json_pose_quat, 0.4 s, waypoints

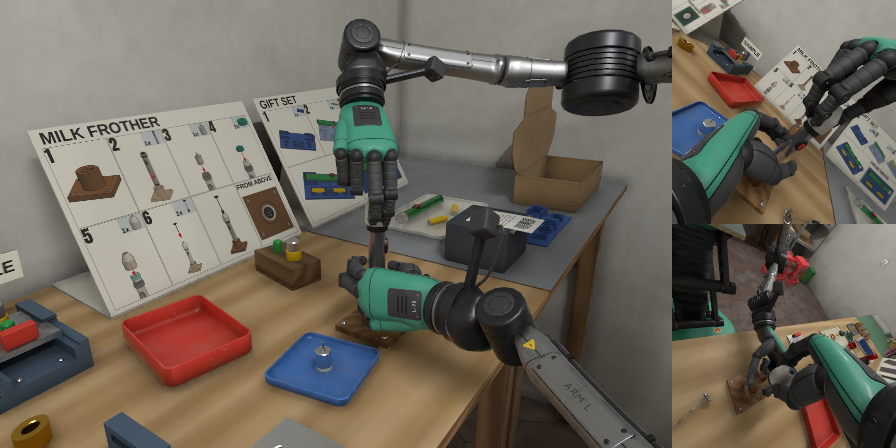R 530 31 172, 0 0 -100, -64 77 0, 23, tips 15 27 124, 22 66 125, 6 66 125, -10 43 56, -22 42 51. L 532 29 90, 63 -75 -18, -77 -64 -1, 28, tips 15 -25 125, 23 -68 125, 7 -68 125, -10 -41 64, -22 -40 58. Base. Camera 196 570 383, 56 -75 -34, -81 -59 -2
{"right": {"position": [0.530, 0.031, 0.172], "rotation": [0.003, -0.337, 0.941, 0.001], "gripper": 0.023, "thumb": [0.015, 0.027, 0.124], "index": [0.022, 0.066, 0.125], "middle": [0.006, 0.066, 0.125], "ring": [-0.010, 0.043, 0.056], "little": [-0.022, 0.042, 0.051]}, "left": {"position": [0.532, 0.029, 0.090], "rotation": [0.267, 0.693, -0.330, 0.583], "gripper": 0.028, "thumb": [0.015, -0.025, 0.125], "index": [0.023, -0.068, 0.125], "middle": [0.007, -0.068, 0.125], "ring": [-0.010, -0.041, 0.064], "little": [-0.022, -0.040, 0.058]}, "base": [0.000, 0.000, 0.000]}

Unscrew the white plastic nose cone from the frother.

{"right": {"position": [0.531, 0.031, 0.172], "gripper": 0.008, "thumb": [0.018, 0.062, 0.109], "index": [0.020, 0.048, 0.119], "middle": [0.006, 0.050, 0.118], "ring": [-0.010, 0.042, 0.056], "little": [-0.021, 0.041, 0.051]}, "left": {"rotation": [0.270, 0.693, -0.326, 0.584], "gripper": 0.027, "thumb": [0.015, -0.026, 0.124], "index": [0.023, -0.068, 0.126], "middle": [0.008, -0.068, 0.125], "ring": [-0.010, -0.040, 0.066], "little": [-0.021, -0.040, 0.059]}, "base": [0.000, 0.000, -0.001]}
